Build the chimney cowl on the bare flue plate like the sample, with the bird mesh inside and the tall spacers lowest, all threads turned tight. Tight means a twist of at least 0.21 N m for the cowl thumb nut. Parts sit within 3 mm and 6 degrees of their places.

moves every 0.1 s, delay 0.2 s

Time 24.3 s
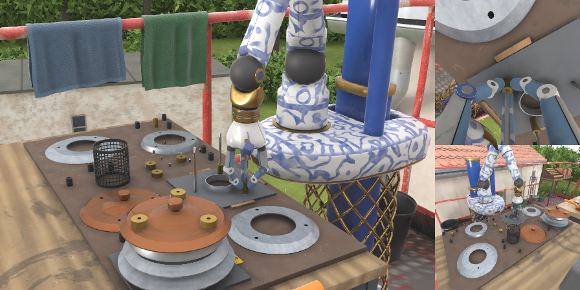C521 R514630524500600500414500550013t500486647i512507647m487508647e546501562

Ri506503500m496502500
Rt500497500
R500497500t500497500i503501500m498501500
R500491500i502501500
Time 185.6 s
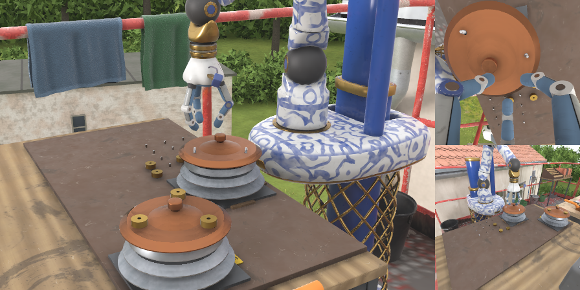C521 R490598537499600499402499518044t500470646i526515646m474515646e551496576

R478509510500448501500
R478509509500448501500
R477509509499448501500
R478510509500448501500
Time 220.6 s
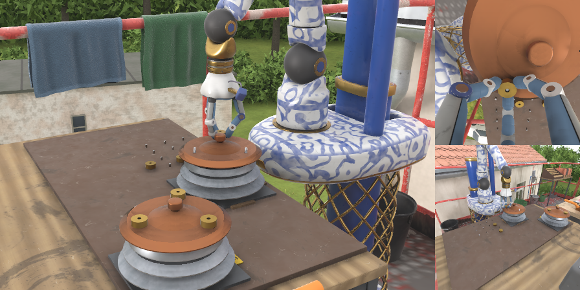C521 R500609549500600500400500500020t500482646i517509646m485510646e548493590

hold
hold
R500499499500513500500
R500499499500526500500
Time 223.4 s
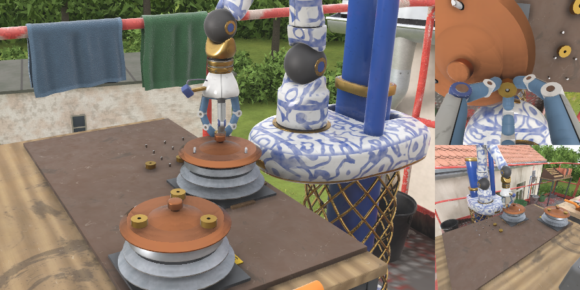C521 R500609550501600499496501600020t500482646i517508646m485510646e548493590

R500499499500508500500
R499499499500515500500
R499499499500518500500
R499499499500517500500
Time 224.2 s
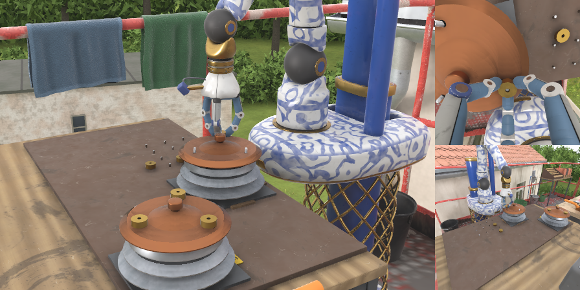C521 R500609549501600500522500597020t500482646i516509646m485510646e548493590

R500499499500502500500
R500499499500509501500t501522487
R499499500500517501500t501522487
R499499500500521500500t501522488
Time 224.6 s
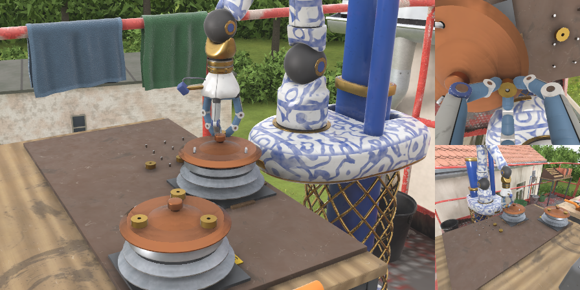C521 R500609549501600500524500597020t500482645i516509646m485510646e548493590

R499499500500520500500t501522488
R499499500500513500500t501522487i470489481m520482484
Rt501521488m522487485
Rt501522488m522488486
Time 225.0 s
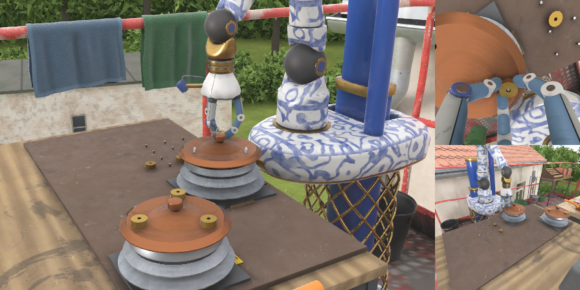C521 R500609549500600500549500587020t500483645i518507646m483501645e548493590

Rt501521488m522489486
Rt501516491i477490487m517491490
R499499501500499500500t500505497i491497496m506496497
R499499502500497500500t500499500i499500500m499499500
Rt500499500i500501500m499500500
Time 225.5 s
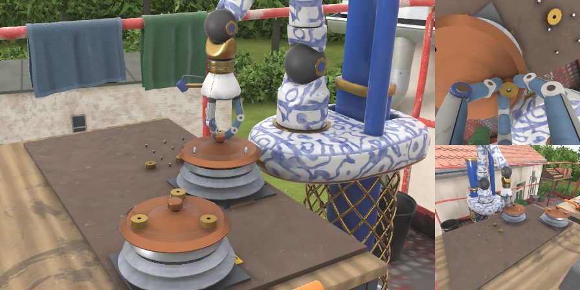C521 R500609549500600500552500585020t500483645i519507646m483502645e548493590

Rt500499500i501501500m499500500
Rt500498500i502501500m499501500
Rt500495500i504503500m495505500
R500500500t500489500i507506500m491510500
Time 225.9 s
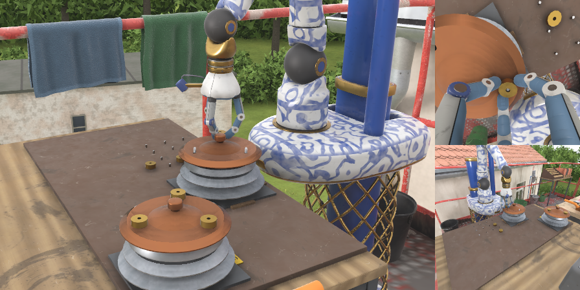C521 R500609549500600500550500587025t500480646i520508647m480503646e548493590

Rt500487500i505506500m493511500
Rt500487501m497508501
Rt500490502
Rt500491502
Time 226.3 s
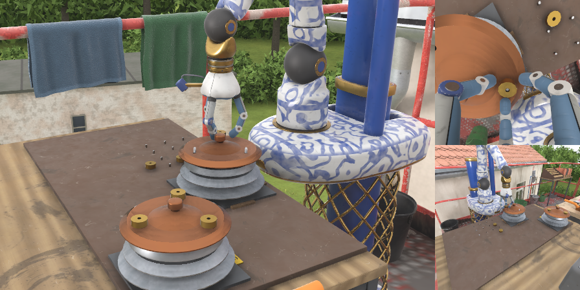C521 R500609549500600500550500587042t500471645i526514647m473512646e548493590

hold
Rt500493503
Rt500493503
hold
hold
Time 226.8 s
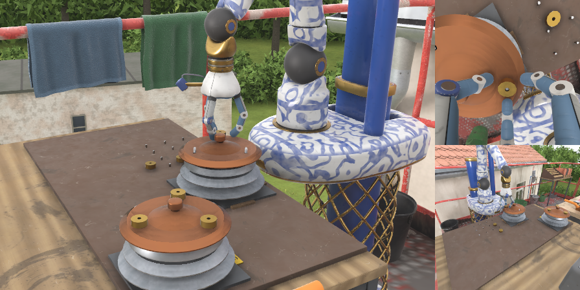C521 R500608550500600499550500586045t500468645i526515647m473515647e548493590

R500495500500498500500t500497502
R499488500500496500500t500500501i496498499m504498499
R496486504501487500500t500510497i490495496m510495496
R492488508501475500500t500515495i484491494m516491494
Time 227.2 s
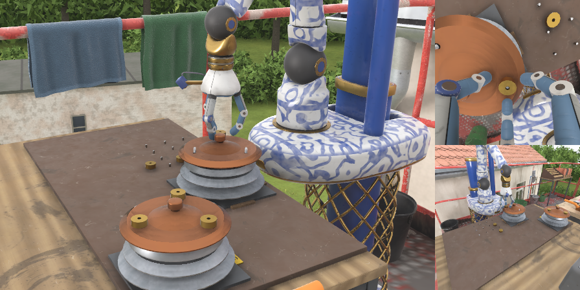C521 R500607549500600499549501587048t500465648i526515647m473515647e549493591

R488493511500463499500t500501500i503502501m497502501
R486498514500453500500
R484501515500449500500
R484504515500448500500
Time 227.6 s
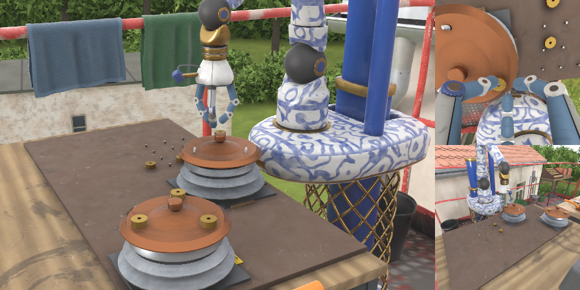C521 R496602553501600499506501600030t500474645i518511644m481511644e551493593

R484511515500447501500
R484517516500447501500
R484520515500447500500
R484522515500448500500
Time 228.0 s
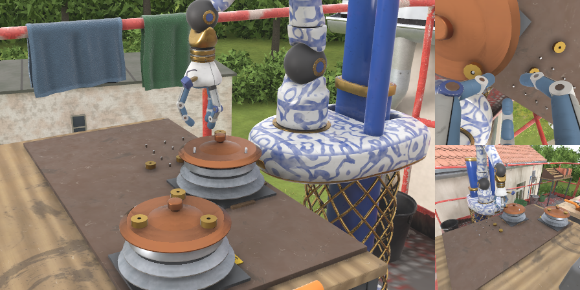C521 R489606560500600499432501573043t500470647i525515646m475515646e547493592

R484522515500448501500
R484522515500448501500
R485522515500449501500
R486520514500452501500
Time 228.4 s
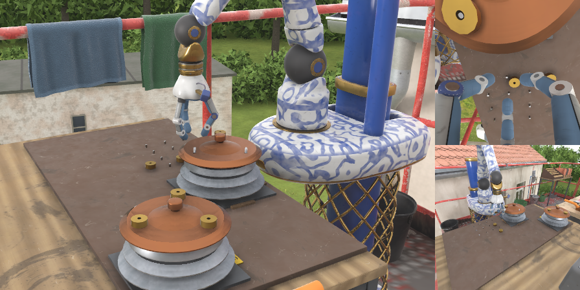C521 R481616567501600500400501502043t500470647i525515646m474515646e538495588

R488518512500461501500
R491516508500471500500
R495514504500483500500
R499512502
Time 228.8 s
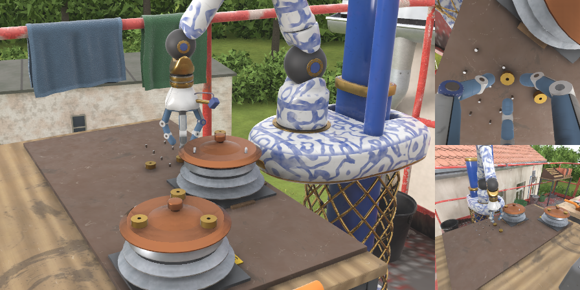C521 R476625573500600499420500440043t500470647i525515646m474515646e527498588

R500507501500499501500
hold
hold
hold
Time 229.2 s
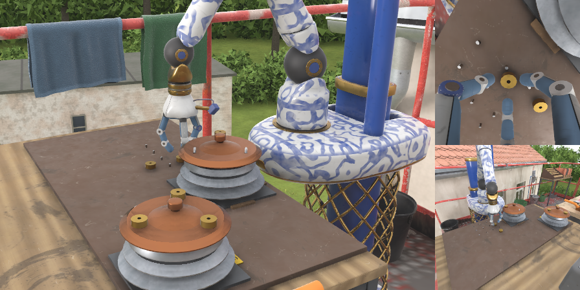C521 R475629574500600499426500432043t500470647i525515646m474515646e523500587

R500506498t500502500i498499500m502499500
R500512498t500505498i494496498m507496498
R500512498t500505500i497498500m504498500
R501509499i497498501m503498501
R500505500t500503501i498499501m502499501
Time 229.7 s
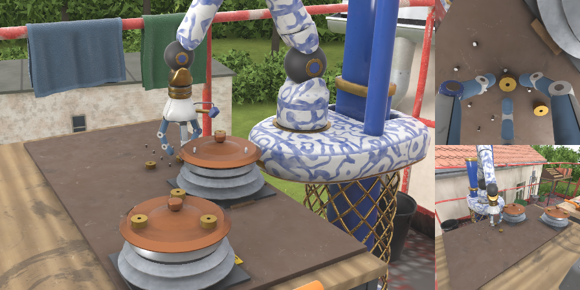C521 R475632573500600499426500432039t500472646i523514646m476514646e520502586

Rt500504500i497498500m504498500
Rt500505500i496498500m505497500
Rt500505500i496498500m504497500
Rt500504500i496498500m504497500
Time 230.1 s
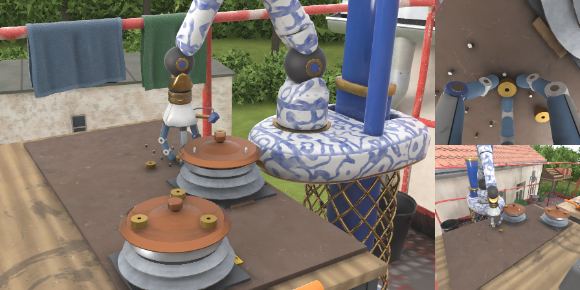C521 R475634573500600499426500432030t500477646i520511646m480511647e518503586

R500498500t500501500i499500500m501499500
R500494500t500505498i493496497m508496496
R500489500t500510495i487492493m514492492
R500487500t500513494i484490491m517490490
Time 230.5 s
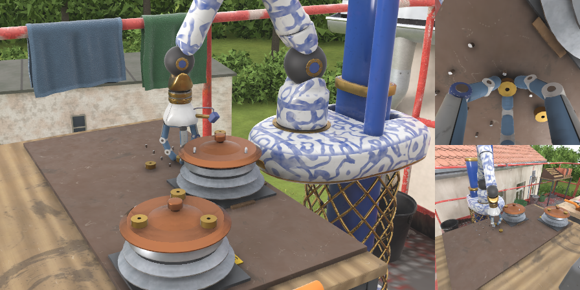C521 R475634573500600499426500432024t500480647i518510647m483510648e519503586

R501489500t500513494
R500494500
hold
Rm515490492
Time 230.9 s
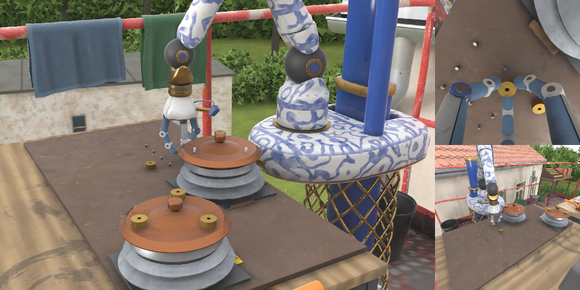C521 R475630573500600499426499432021t500481646i517509646m485510646e523501587

hold
hold
R500499500
R501496499500497500500
R504490496501491500500
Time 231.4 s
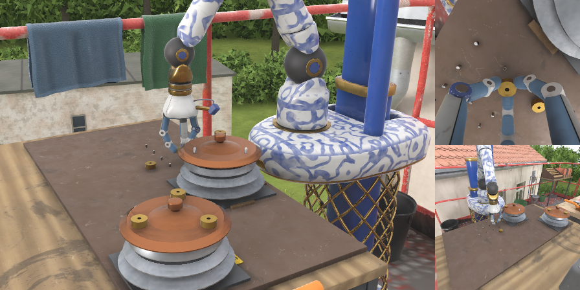C521 R475629573500600499426499432021t500481646i517509646m485510646e523500587

R509480490501481500500
R515468483500469500500
R519462477500459500500
R521461474500453499500
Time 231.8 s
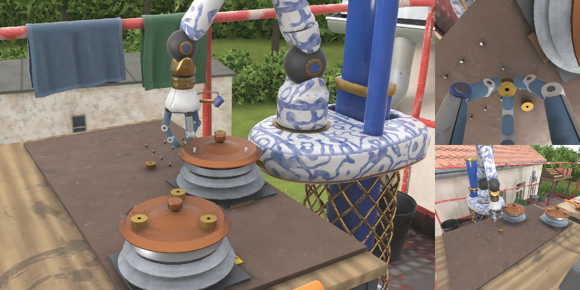C521 R478622570500600500443500418021t500481646i517509646m485510646e527498588

R522464472500449499500i484492492m514489492
R523469471500448499500
R524475471500448499500
R523481471500448499500
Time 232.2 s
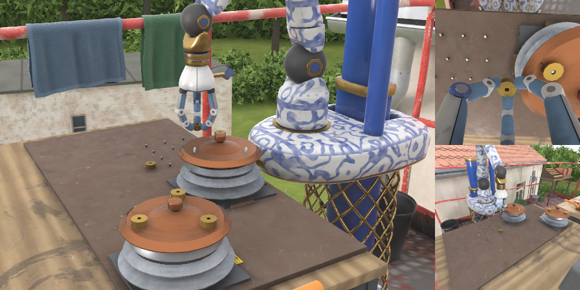C521 R487606558500600500513500401021t500481646i516509646m484509646e543494591

R523486472500448499500
R523489472500448499500
R523491471500448500500i486491492
R523495471500448499500
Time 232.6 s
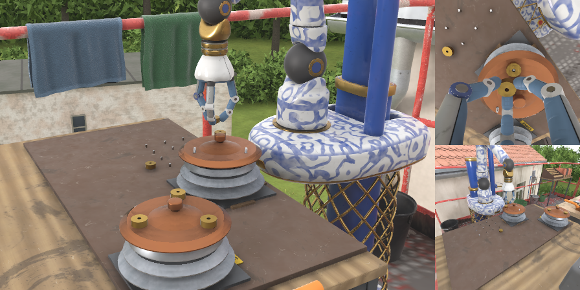C521 R498598545500600501581500441021t500481646i516510646m484509646e550493592

R523500472500449499500
R521504473500451499500
R519506477499457499500
R515507481499466499500
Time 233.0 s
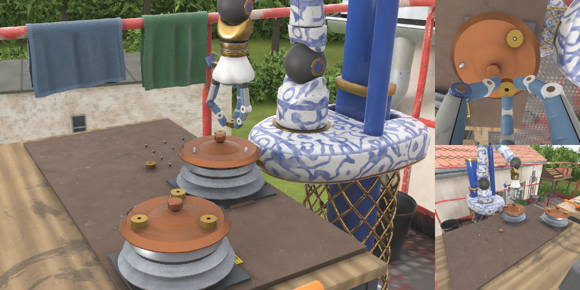C521 R508596532500600501599500516021t500481646i516509646m484509646e550493590

R510508487500477500500
R504510494500489500500
R502508498499496500500
R500503500
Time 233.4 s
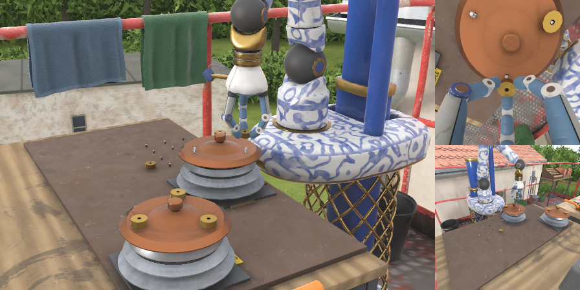C521 R514600525500600501581499558021t500481646i516509646m484509646e547494586

R500500501
hold
hold
R500502500
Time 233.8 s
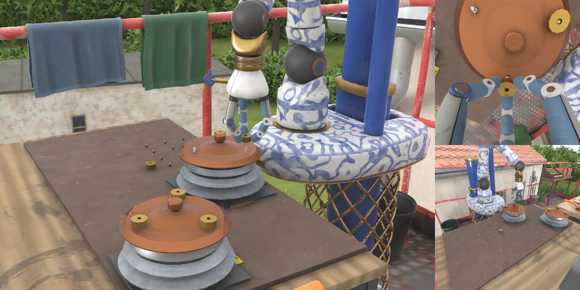C521 R514602524500600500580500560021t500481646i516509646m484509646e546494585

R501505500
R501505500
R500505500i487490492
R500505500
R500505500
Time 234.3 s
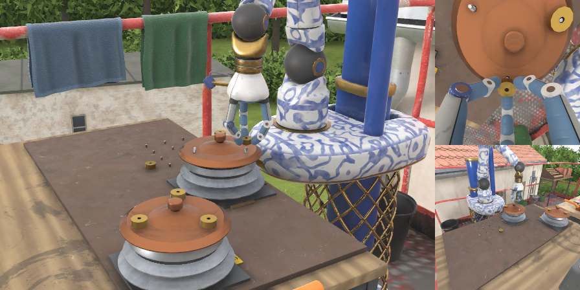C521 R514603524500600500580500559021t500481646i516509646m484509646e545494585

R500504500
R500503500
R500502500
hold
